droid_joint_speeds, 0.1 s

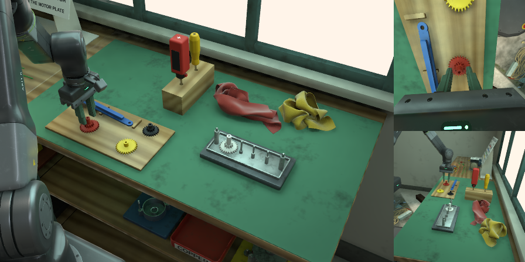R joints -37 51 88 0 41 129, 501 249 50, 0 0 -100, -100 5 0, 29. Torso joints 493. Base. Camera -141 -452 826, 64 35 -68, 47 -88 -1

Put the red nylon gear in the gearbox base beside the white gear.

[0.00, 0.05, 0.01, 0.00, -0.06, 0.00, 0.76, 0.000, 0.000, 0.000, 0.00]
